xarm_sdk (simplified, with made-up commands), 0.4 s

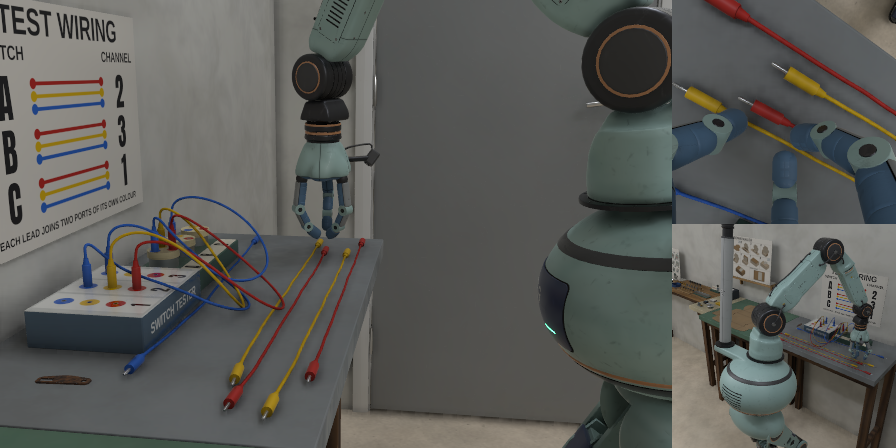R 396 -234 49, 0 -4 -100, -2 100 -4, 27, tips 0 -37 146, 12 7 147, -12 7 147. Base. Camera 224 885 308, 13 -97 -22, -99 -14 0
arm.set_servo_cartesian([396.3, -233.8, 48.6, -177.5, -0.2, -179.0])
arm.set_gripper_position(160)
arm.move_thumb(0.0, -36.7, 146.5)
arm.move_index(11.7, 6.9, 146.5)
arm.move_middle(-11.6, 7.3, 146.6)
base.move(0.0, 0.0, 0.0)

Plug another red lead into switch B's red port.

arm.set_servo_cartesian([397.4, -234.7, 38.6, -177.5, -0.2, -178.5])
arm.set_gripper_position(167)
arm.move_thumb(0.0, -39.0, 146.3)
arm.move_index(11.4, 6.9, 146.5)
arm.move_middle(-11.3, 7.2, 146.5)
base.move(0.1, 0.0, 0.0)
